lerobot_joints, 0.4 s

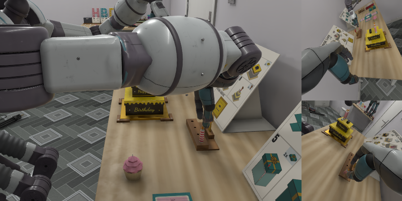R joints -38 117 72 89 131 -70 -70, 741 -354 882, 0 0 -100, 5 100 0, 16, tips 21 32 153, 23 84 155, 8 54 93. L joints 99 49 -31 104 94 -95 -21, 716 240 1004, 0 0 -100, -37 93 0, 68, tips 22 -14 153, 30 -102 155, 6 -102 154. Torso joints 272. Base. Camera 487 -1012 1239, 14 91 -40, 99 -15 0
{"right_j1.pos": -38.3, "right_j2.pos": 116.8, "right_j3.pos": 72.0, "right_j4.pos": 89.4, "right_j5.pos": 131.3, "right_j6.pos": -70.2, "right_j7.pos": -70.1, "right_grip.pos": 13, "right_thumb_x.pos": 21.2, "right_thumb_y.pos": 32.4, "right_thumb_z.pos": 152.9, "right_index_x.pos": 23.2, "right_index_y.pos": 83.5, "right_index_z.pos": 154.9, "right_middle_x.pos": 8.3, "right_middle_y.pos": 54.1, "right_middle_z.pos": 92.6, "left_j1.pos": 98.8, "left_j2.pos": 48.5, "left_j3.pos": -31.2, "left_j4.pos": 103.5, "left_j5.pos": 93.7, "left_j6.pos": -94.9, "left_j7.pos": -20.7, "left_grip.pos": 57, "left_thumb_x.pos": 21.6, "left_thumb_y.pos": -13.7, "left_thumb_z.pos": 153.4, "left_index_x.pos": 30.0, "left_index_y.pos": -101.8, "left_index_z.pos": 154.6, "left_middle_x.pos": 5.8, "left_middle_y.pos": -102.3, "left_middle_z.pos": 154.4, "t1.pos": 271.6, "forward.pos": 0.0, "left.pos": 0.0, "turn_left.pos": 0.0}

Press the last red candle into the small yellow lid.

{"right_j1.pos": -39.3, "right_j2.pos": 116.9, "right_j3.pos": 71.4, "right_j4.pos": 89.4, "right_j5.pos": 131.2, "right_j6.pos": -68.9, "right_j7.pos": -71.0, "right_grip.pos": 13, "right_thumb_x.pos": 21.0, "right_thumb_y.pos": 32.5, "right_thumb_z.pos": 152.9, "right_index_x.pos": 23.2, "right_index_y.pos": 83.5, "right_index_z.pos": 154.4, "right_middle_x.pos": 8.0, "right_middle_y.pos": 54.4, "right_middle_z.pos": 92.6, "left_j1.pos": 98.8, "left_j2.pos": 48.5, "left_j3.pos": -31.2, "left_j4.pos": 103.5, "left_j5.pos": 93.7, "left_j6.pos": -94.9, "left_j7.pos": -20.7, "left_grip.pos": 58, "left_thumb_x.pos": 21.4, "left_thumb_y.pos": -13.8, "left_thumb_z.pos": 153.4, "left_index_x.pos": 30.0, "left_index_y.pos": -101.7, "left_index_z.pos": 154.6, "left_middle_x.pos": 5.8, "left_middle_y.pos": -102.4, "left_middle_z.pos": 154.4, "t1.pos": 271.6, "forward.pos": 0.0, "left.pos": -0.1, "turn_left.pos": 0.0}
